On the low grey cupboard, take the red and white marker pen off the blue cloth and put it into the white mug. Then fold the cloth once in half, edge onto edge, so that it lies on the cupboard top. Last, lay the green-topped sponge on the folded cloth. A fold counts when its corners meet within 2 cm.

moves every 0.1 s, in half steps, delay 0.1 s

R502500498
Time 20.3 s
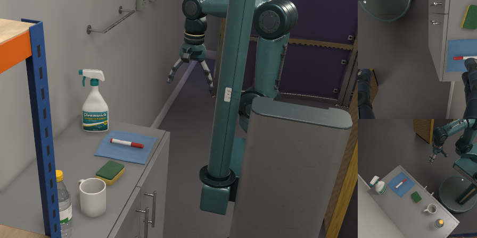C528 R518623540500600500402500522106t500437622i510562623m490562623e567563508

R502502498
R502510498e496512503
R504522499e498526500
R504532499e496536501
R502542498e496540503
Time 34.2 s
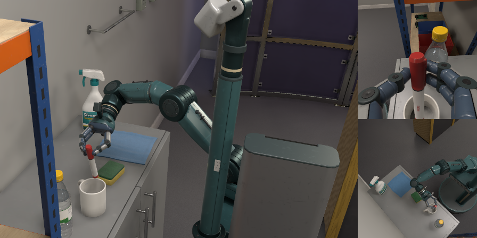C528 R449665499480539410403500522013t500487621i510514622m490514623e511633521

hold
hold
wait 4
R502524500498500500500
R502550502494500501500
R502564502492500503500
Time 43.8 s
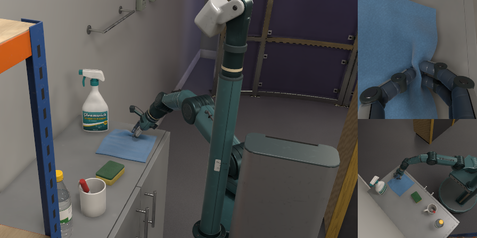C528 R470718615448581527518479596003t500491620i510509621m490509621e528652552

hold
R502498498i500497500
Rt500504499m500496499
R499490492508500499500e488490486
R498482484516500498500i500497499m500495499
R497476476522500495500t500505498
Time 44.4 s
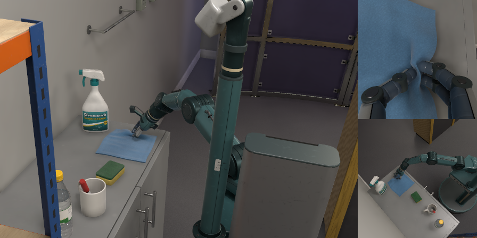C528 R470717614448580531518475595001t500492620i510508622m490508622e526649549

R500472474525500494500i500496499
R500478474528500496500m500495498
R499486476526500496500
R499492482520500495500
R502496486514500496500t500505498
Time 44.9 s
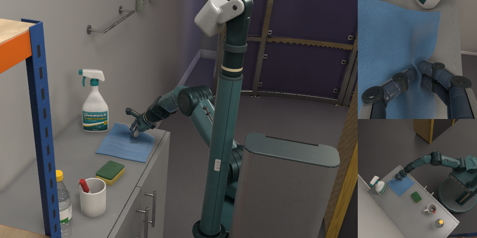C528 R469711609451573548516453587001t500492620i510507622m490508622e523638540

R505498489508500497500
Rm500494498
hold
hold
hold
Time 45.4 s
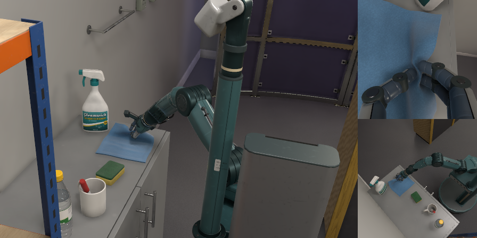C528 R469711608453571552515449585001t500492620i510507622m490508622e523638538

Rt500506498
R504502497
hold
hold
Ri500495499
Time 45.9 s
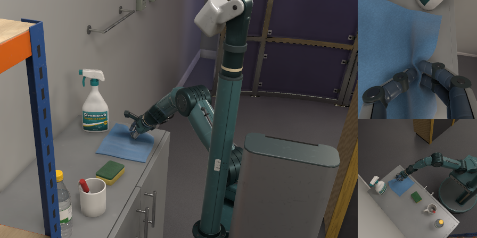C528 R469711608453572552515449585001t500493621i510508622m490508622e523638538

hold
R503500495i500495498
Rm500493498
Re501500506
Re506496511
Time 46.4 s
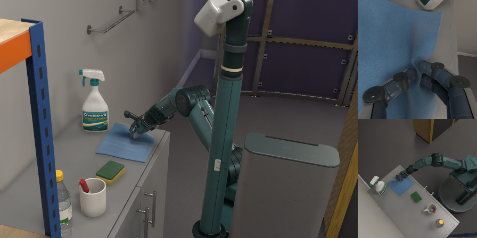C528 R469711608453571552515449585001t500492621i510507622m490508623e522638538

Rt500507497i500495498e508496513
Re508496513
Re510498513
hold
Re507502509
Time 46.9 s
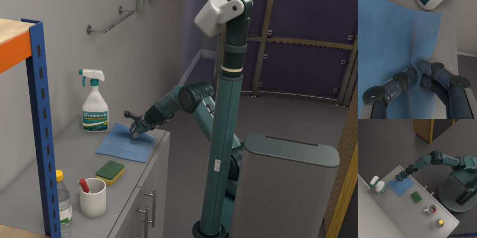C528 R469711608453571552515449585001t500492621i510507622m490507623e525637542

hold
hold
R501498490510500499500
R499498482520500497500
R503496477526500496500
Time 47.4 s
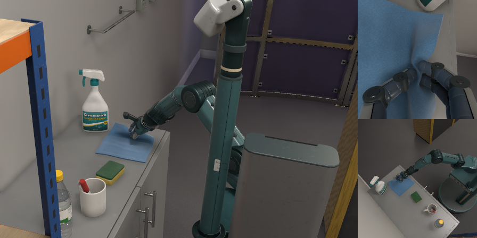C528 R469711607454568557515443580000t500492621i510507622m490507623e529637543

R498496470530500496500
R493498465531500494500
R493500463531500494500
R494502458530500496500
R493504452524500497500
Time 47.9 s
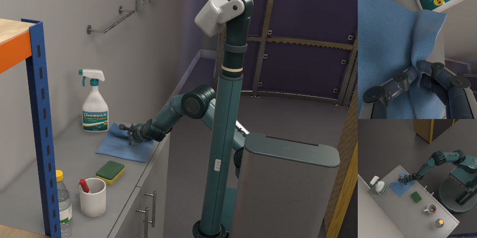C528 R468711598457551574512422561000t500493621i510507622m490508623e526639536

R493506450516500498500
R493508450510500499500
R494508456
R494508460498500500500
R495508462494500499500
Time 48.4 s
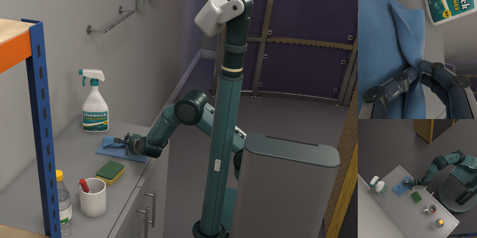C528 R465713586457546578511417555000t500493621i510507622m490508623e521640529

R495506466492500501500
R497502478
R501500492
hold
hold
hold
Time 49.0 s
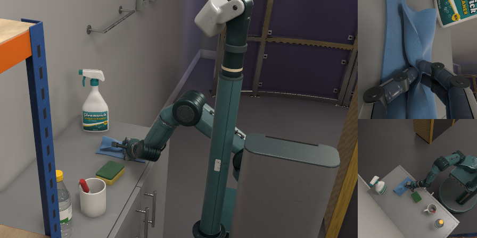C528 R464714581457549576511419558000t500493621i510507622m490508623e520639527

hold
R502498500
R500496502
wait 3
Rt500505498i500496498m500494497
Rt500499500i500501500m500500499
Rt500493501i500506501m500506500
Rt500491501i500508500m500508500
Rt500491501i500507500m500508500
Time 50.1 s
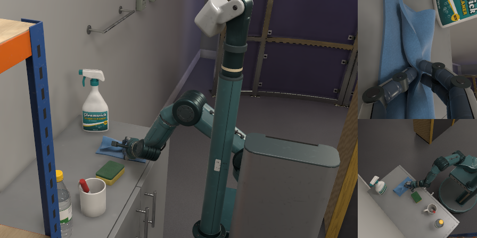C528 R464714582457549576511419558006t500489622i510510623m490510623e520639527

Rt500495500m500504500
Rt500498500
hold
hold
Rt500501500
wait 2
R499480480
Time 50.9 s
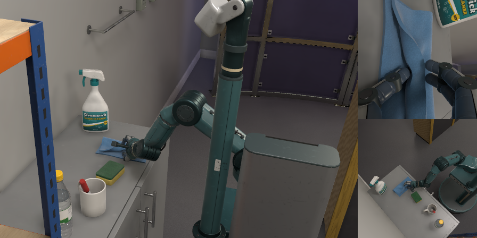C528 R464714582457549576511419558017t500484622i510516623m490516623e520639527

R497464464e494464473
R496472472e485470478
R498490488500500498500e484486490
Re481492495
hold
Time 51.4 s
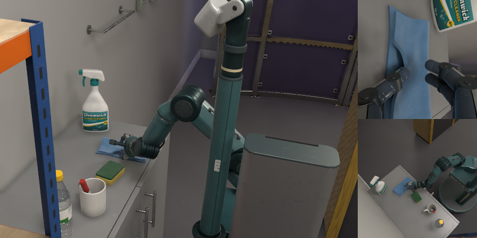C528 R463709577457549576510419558017t500484622i510516623m490516623e517632523

R502498500e481496495
Re479494493
hold
Re485498494
R504496497500498500500t500495500i500505500m500505500
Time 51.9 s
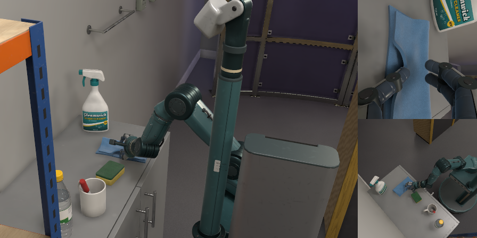C528 R464709577457549576510419558017t500484622i510516623m490516623e514631521

R497484482493490495500t500487500i500513500m500513500
R498472472486482490500t500479500i500521500m500521500
R498472470484476486500t500474500i500526500m500526500
R496478474482474484500t500476500i500525500m500525500
R497482480479472483500
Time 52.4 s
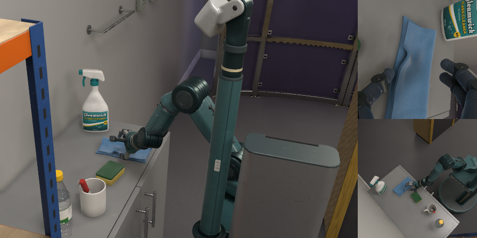C528 R462704570451562561491427567071t500457623i510542624m490542624e521623519

R497484482479472483500
R497486482479472483500
R495486480480472485500i500501500
R495486478480472485500t500499500e489500479
R497488476481470482500e489506491
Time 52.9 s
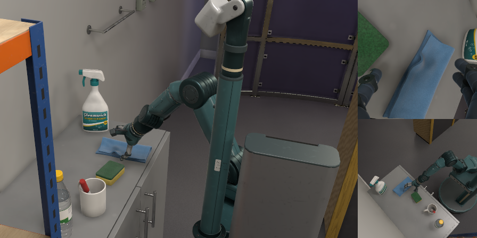C528 R460700565449579534461444573087t500449622i510551623m490551623e524619516

R503492479481472480500e491510505
R501494482481474482500
R497496480483472482500
R495496478483472480500
R497498476483472480500
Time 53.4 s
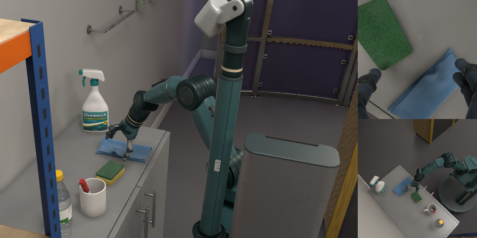C528 R460699559460591507434466567088t500448622i510551623m490551623e522622519

R497500476483472480500
R495500477483472480500
R495502477483472480500
R495504477485472482500
R495504478485474482500
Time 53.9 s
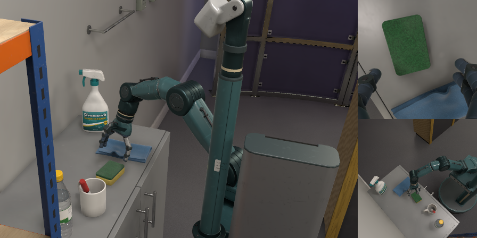C528 R458700552479597485414489549088t500448622i510551623m490551623e514632525

R497502480488478486500
R500502484492484489500
R503500492495492495500
hold
hold
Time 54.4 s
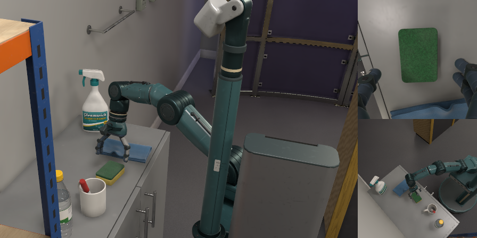C528 R457700549490597476408500538088t500448622i510551623m490551623e510640528

R499524490498502502500
R494548485494502503500
R494552489
R499548494
R503544495
